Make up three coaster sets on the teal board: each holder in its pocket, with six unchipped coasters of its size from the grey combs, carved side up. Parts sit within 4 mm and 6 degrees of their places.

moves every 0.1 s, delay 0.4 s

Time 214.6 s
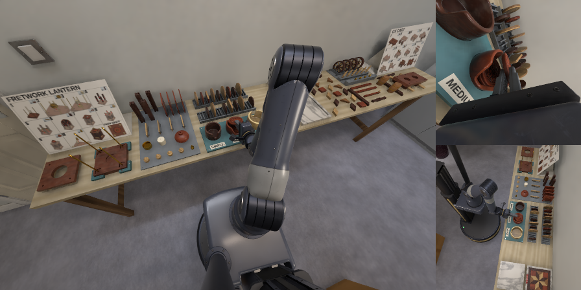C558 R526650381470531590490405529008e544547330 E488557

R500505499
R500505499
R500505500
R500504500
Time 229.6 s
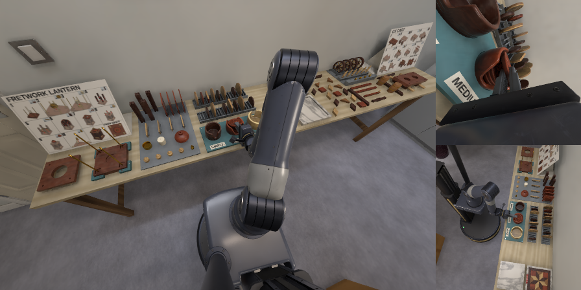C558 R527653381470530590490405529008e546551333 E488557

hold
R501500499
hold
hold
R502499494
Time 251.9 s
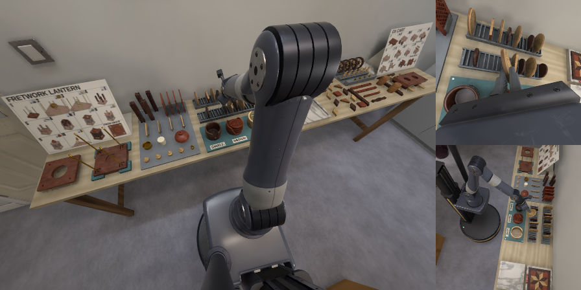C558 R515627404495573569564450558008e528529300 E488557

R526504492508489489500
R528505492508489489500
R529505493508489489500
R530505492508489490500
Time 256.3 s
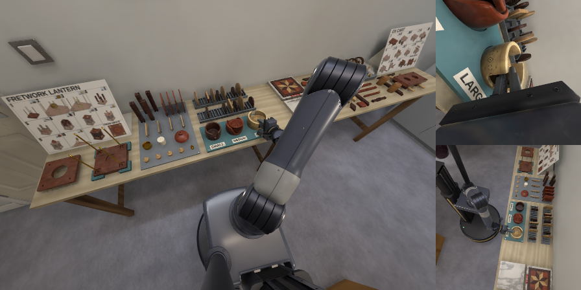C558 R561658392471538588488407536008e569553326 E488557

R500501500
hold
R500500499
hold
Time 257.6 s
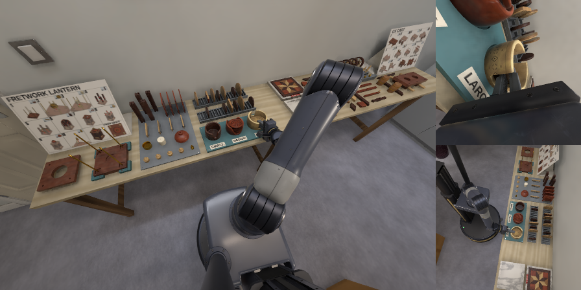C558 R561660392471538588488407536008e570555327 E488557

hold
hold
hold
R501499494
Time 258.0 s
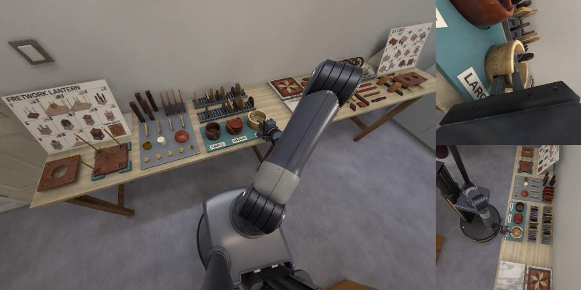C558 R560660392471538588488407536015e570555327 E488557

R504499487
R506499483
R506500481
R505500483
R504500488
R502500494
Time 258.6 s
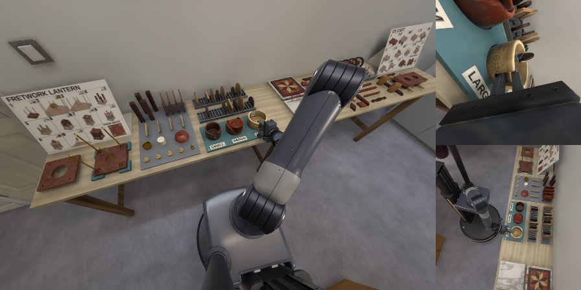C558 R562660388471538588488407536015e572554325 E488557

hold
R500500499
hold
hold
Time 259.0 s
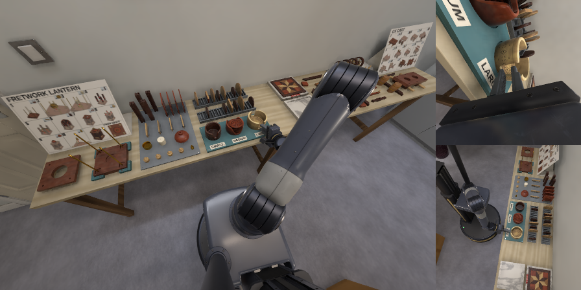C558 R564660382471538588488407536015e575554323 E488557

hold
R492493495502500501485
R483487490503500501500
R473486487503500501500
R466488486504500501500
R462491486505500502500
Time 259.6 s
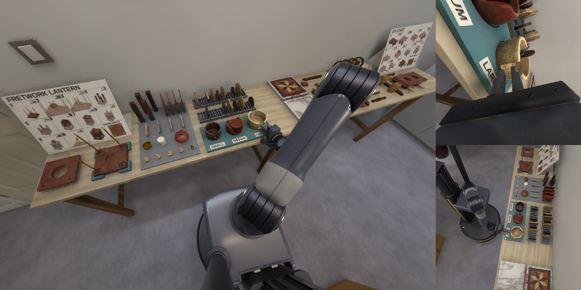C558 R562659381471536588489407535011e575554323 E488557

R459493487505500502500
R459494489504499501500
R461494490504499501500
R469496493
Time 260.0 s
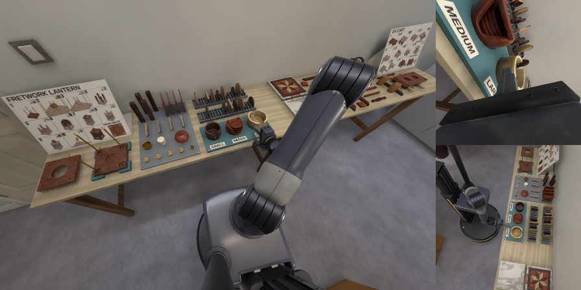C557 R549654375470531590490405529000e568552325 E488557

R478498497
R489499499
hold
hold
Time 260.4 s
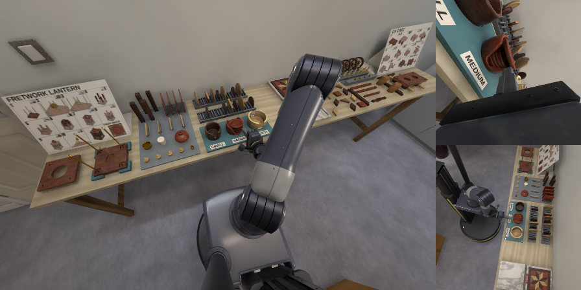C558 R534652371469526592492403525000e559553331 E488557

hold
R500499500
R499499502
R498499504
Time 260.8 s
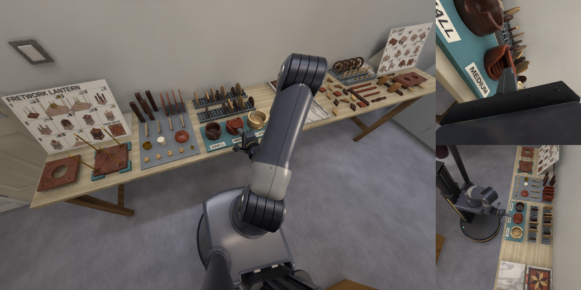C558 R530652371469526592492403524000e553554334 E488557

R498499505
R498499505
R498500505
R499500504
R499501503
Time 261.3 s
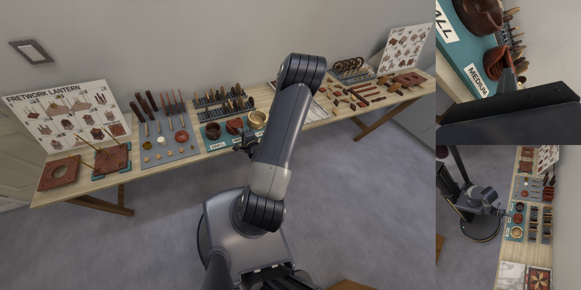C558 R529652372469526592492403524000e552553334 E488557

R499501503
R499502503
R499502502
R499502502
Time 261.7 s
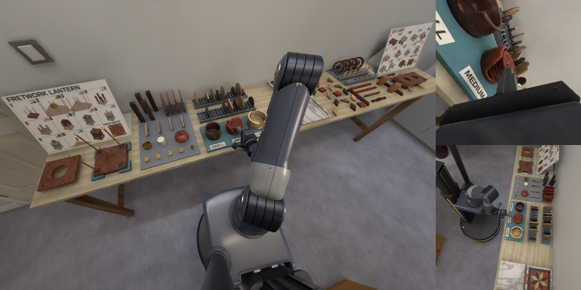C558 R529652374469526592492403524000e550553334 E488557

R499502503
hold
R500501501
hold
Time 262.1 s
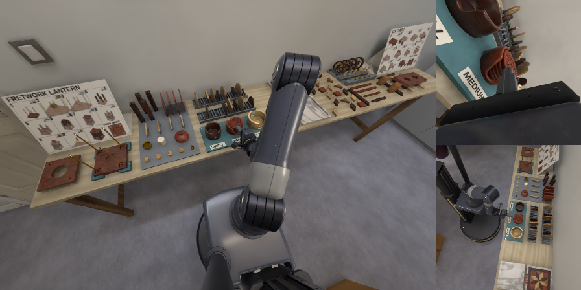C558 R528652376469526592492403524000e550554335 E488557

R500500500
hold
hold
R501499496500500500515
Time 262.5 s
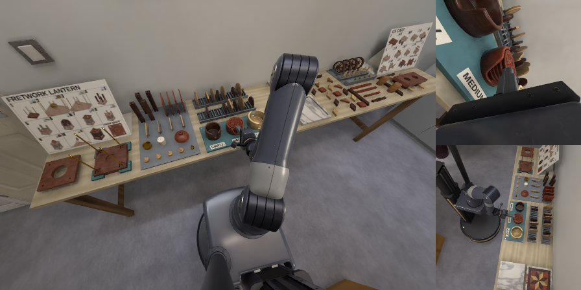C558 R528653377469526592492403524000e549555336 E488557

R502499493
R503499490
R504499490
R503498494
hold
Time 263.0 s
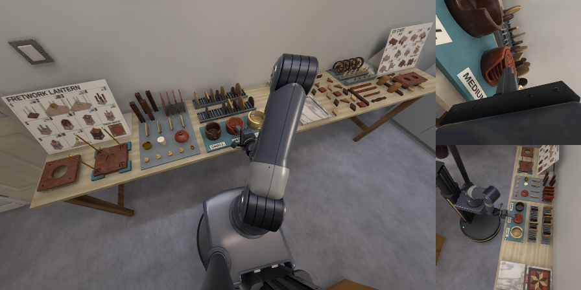C558 R528653376469525592492403524006e550555336 E488557

R499500499
hold
R500498499500500500509
R501491499499501500500
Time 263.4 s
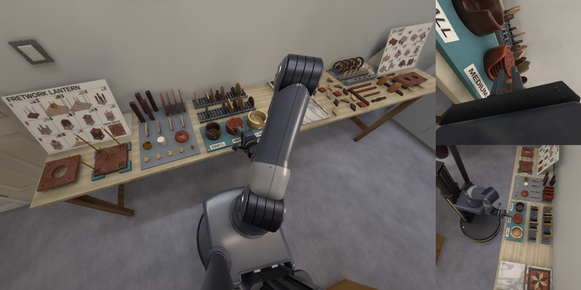C558 R529653373469526592492403524015e552555335 E488557

R501483500497502500500
R501480503492505500500
R502480507488509500500
R504484515487511502500
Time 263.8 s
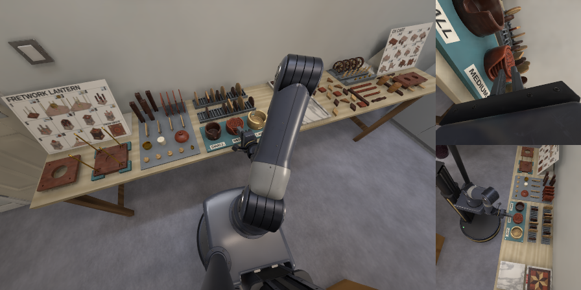C558 R529652372470526592492403525019e551553334 E488557

R506489523488512504500
R507493526489513506500
R506494524489513507500
R506494522490512507500
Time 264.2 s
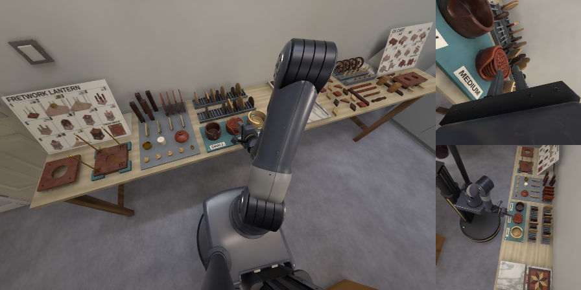C557 R530644375478538590495407537024e541536316 E488557

R506494521491512508500
R506495520491513509500
R505496518491513509500
R505496518492512509500
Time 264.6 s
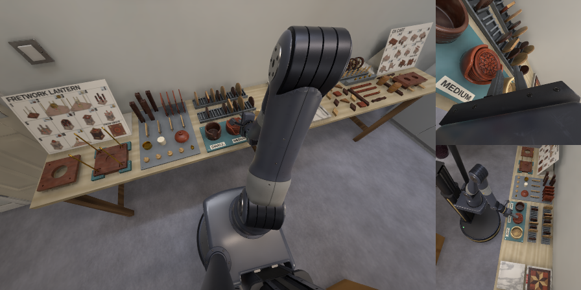C558 R532641385489549586510414550024e536532308 E488557

R505496518492512509500
R505498518492512509500
R504499517492511510500
R504499518492511511500
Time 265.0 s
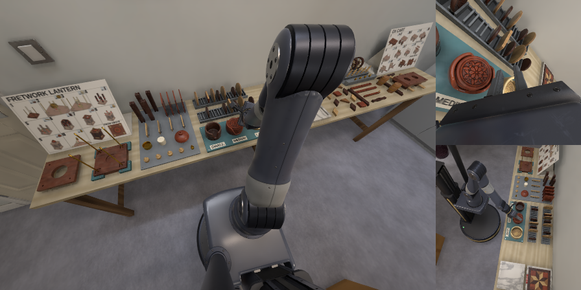C558 R534639395499561579534426558024e534531305 E488557

R506499518492512511500
R506499517492512510500
R506499516492512510500
R505499517492512511500
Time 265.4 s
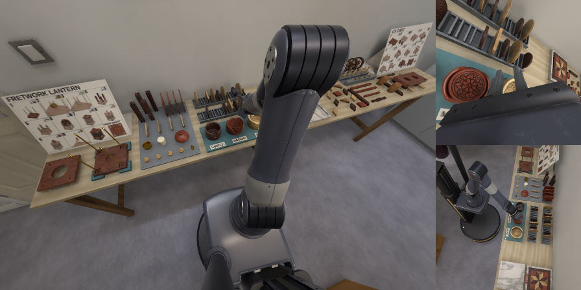C558 R536638402502569572551437559024e534531307 E488557

R505499517493511511500
R504500516493511511500
R504500516492510511500
R504500516492510511500
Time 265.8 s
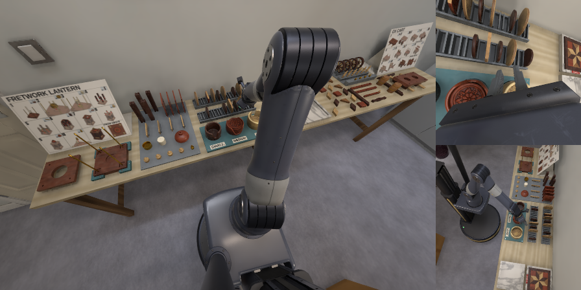C558 R539638411502579561573457553024e535535313 E488557

R504502514492510511500
R502505511491510511500
R500508509491509511500
R499511507493506508500
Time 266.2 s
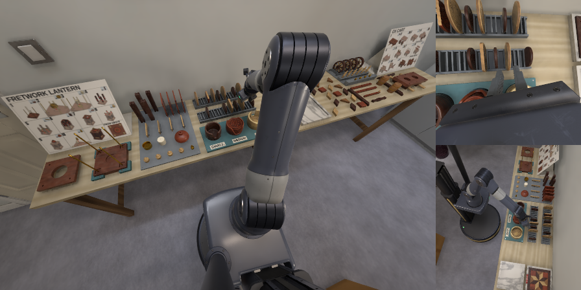C558 R540638418497586551587476544024e537539320 E488557

R499512506496503505500
R499507503
R499502500500501501500
hold
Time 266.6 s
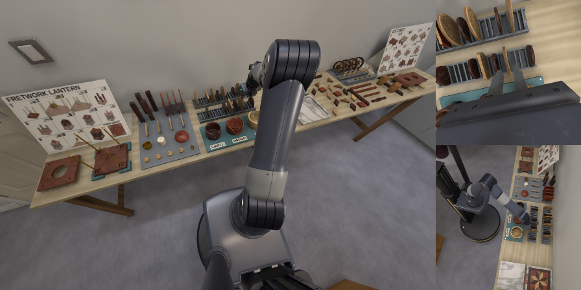C558 R541641423490591541594496533024e539545328 E488557

R500499499
hold
hold
hold
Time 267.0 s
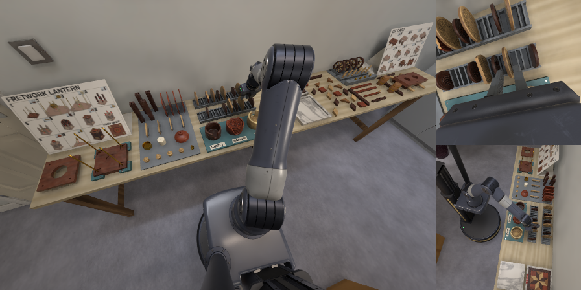C558 R540644424487591539595500531024e540547330 E488557

R501498499
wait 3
R500503500
R499507501
R499510503
R499511504
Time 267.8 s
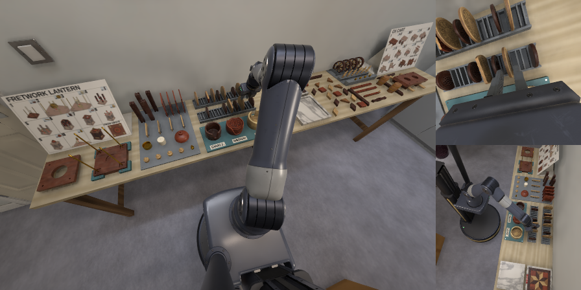C558 R541644424487591539595500531024e540547329 E488557

R499512504
R499512504
R499509503
R499505502
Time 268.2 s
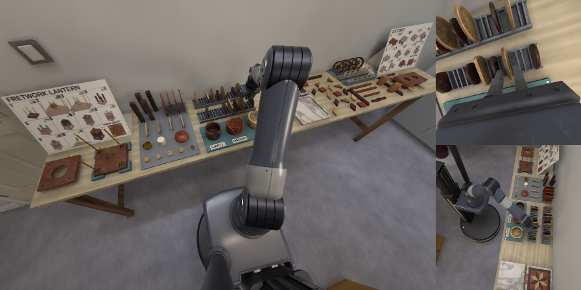C558 R540648426487591539595500531024e540549332 E488557

R500503501
hold
hold
hold
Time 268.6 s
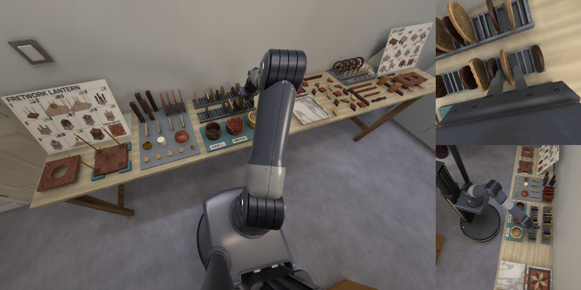C558 R540652427487591539595500531024e540551334 E488557

R500499499500499500476
hold
hold
hold
R501499499
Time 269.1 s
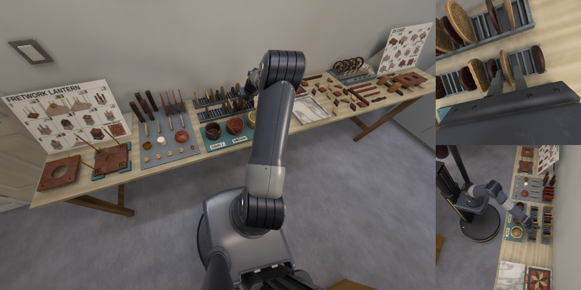C558 R539653428487591539595500532022e540552335 E488557

hold
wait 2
R501488499
R501476498
R501464497
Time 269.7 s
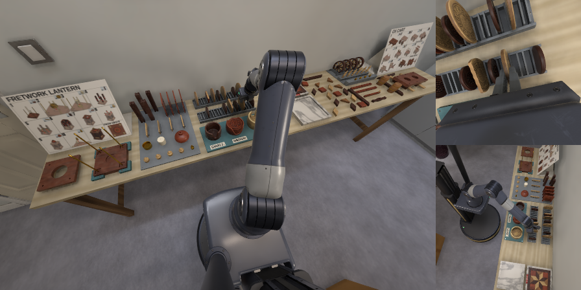C558 R539653428487591538595500532008e540552335 E488557

R501459496501500499500
R501459493503498496500
R502464491505496493500
R502474491507494491500
R502484491508493489500
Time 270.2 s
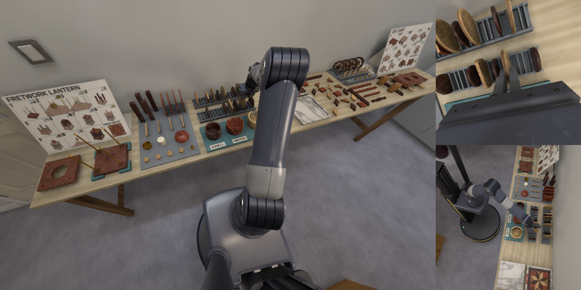C558 R540642427487591539595500532008e539546329 E488557

R502492490508492488500
R503496490508491488500
R505498490507491488500
R505499489507491488500
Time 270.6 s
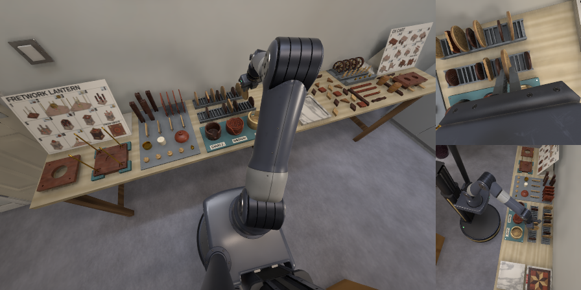C558 R540629424493589544592489537008e538540322 E488557

R505499489507491488500
R505500489507491488500
R505500490507490489500
R505499490507490489500
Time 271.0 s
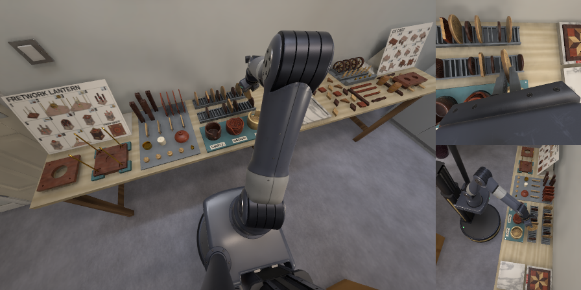C558 R542627420504583556581465547008e536535313 E488557

R506500489507490489500
R506500488507489489500
R507501489507489489500
R507502489506489489500
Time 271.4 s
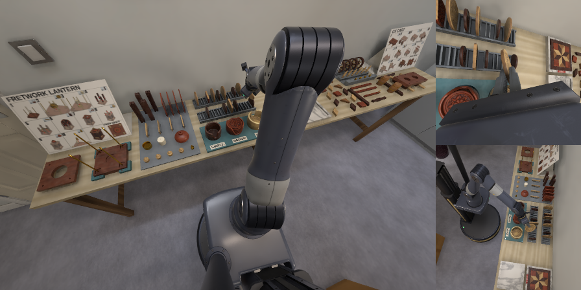C558 R544627415509575565566447553008e535532309 E488557

R507503488506489490500
R508503488507489490500
R509504488507488490500
R509505488507488491500
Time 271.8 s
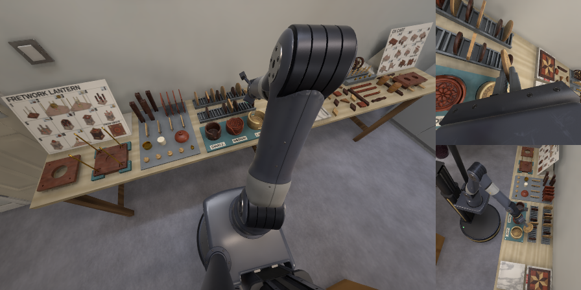C558 R547628411509567574547431556008e536531305 E488557

R509505487507487492500
R510505487507487492500
R510505487507487492500
R510506486508487493500
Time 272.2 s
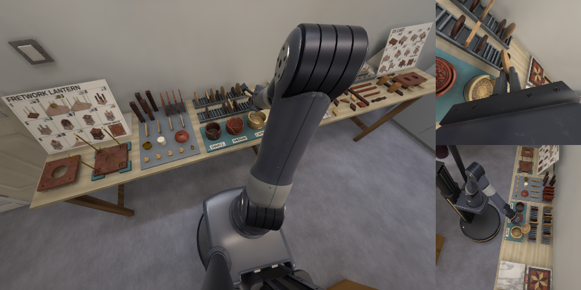C558 R550629406505558582525420555008e539530304 E488557

R510508486508487495500
R511511487509486496500
R511518488508486498500
R510524489507486500500
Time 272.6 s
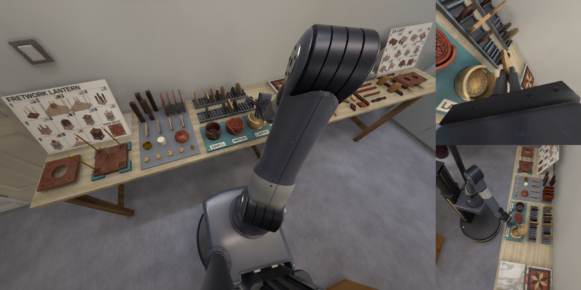C558 R554632400494549587504413549008e545532306 E488557

R507523492506490501500
R504518494504495501500
R502510496
R501503498500499500500
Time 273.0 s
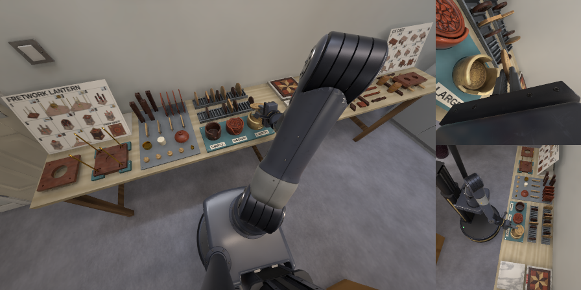C558 R558638394478538590491408537008e558539314 E488557

hold
R500499500
hold
hold
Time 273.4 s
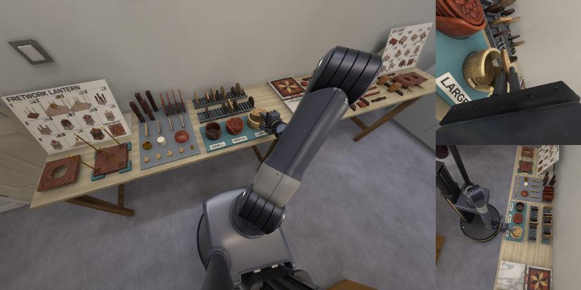C558 R560645392471534589489406532008e564544318 E488557

hold
R499500500
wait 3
R500501500
R500503500
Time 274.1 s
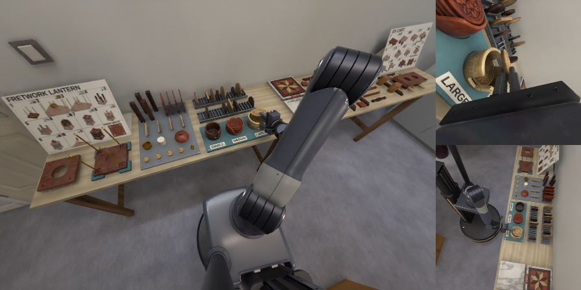C558 R560645392470534589489406532008e564544318 E488557

R500504499
R500505499
R501505499
R501505500
R500505500
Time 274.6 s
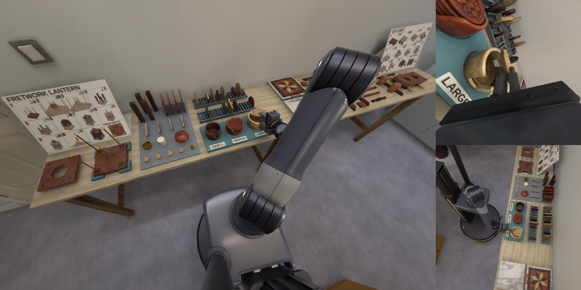C558 R560646392470534589489406532008e565545319 E488557

R499504499
R499504499
R500505499
R500505500
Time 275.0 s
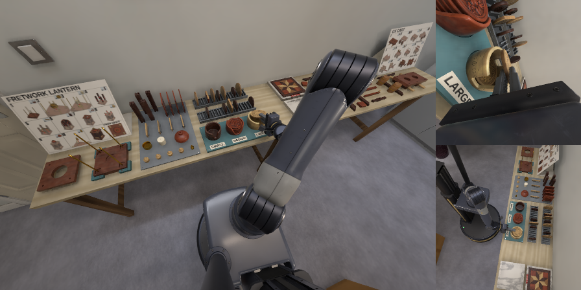C558 R560648392470534589489406532008e566547321 E488557

R500504500
R500504499
R500505499
R500505499
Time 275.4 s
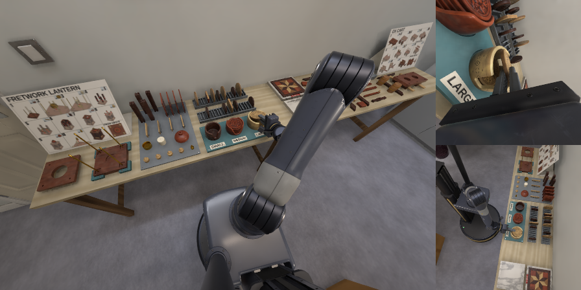C558 R560651392470534589489406532008e567549323 E488557

R500505500
R500504500
R500504499
R500505499
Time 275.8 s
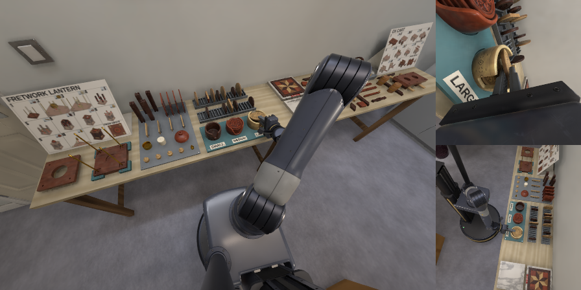C558 R560653392470534589489406532008e568550324 E488557

R500505499
R500504500
R500504500
R500504499
